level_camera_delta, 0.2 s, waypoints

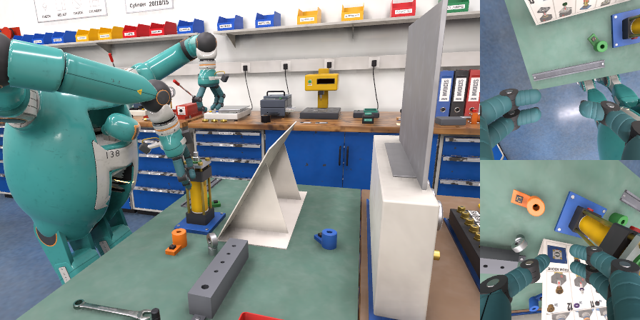R -145 275 834, 20 94 29, -11 -27 96, 24, tips 0 -21 144, 12 20 146, -12 20 146. L -114 151 1236, 0 100 0, -56 0 -83, 41, tips 0 30 129, 12 -28 130, -12 -28 130. Base. Camera 457, -1 26 96, 100 4 0

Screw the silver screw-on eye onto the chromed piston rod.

R520522479486467502505t500498501i500503501m500503501 L500500500500500500501t500500500i500500500m500500500
